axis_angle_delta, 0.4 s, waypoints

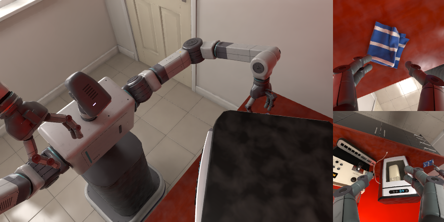R 339 -160 1362, 47 17 -87, -34 94 0, 69, tips 0 -44 146, 12 43 146, -12 43 147. L 581 530 995, 21 -10 -97, -44 -90 0, 73, tips 0 46 146, 12 -45 147, -12 -45 147. Camera 763 -191 1868, -46 42 -78, 75 65 -9

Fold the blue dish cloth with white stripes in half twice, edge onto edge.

right position: 0.2 -0.1 -0.1; rotation: 0.02 0.62 -0.79 0.7; gripper: 6.9; thumb: 0.0 0.0 0.0; index: 0.0 0.0 0.0; middle: 0.0 0.0 0.0
left position: 6.4 -2.3 -1.7; rotation: 0.35 0.53 -0.77 15.5; gripper: 3.6; thumb: 0.0 -2.0 0.0; index: 0.0 1.9 0.0; middle: 0.0 1.9 0.0
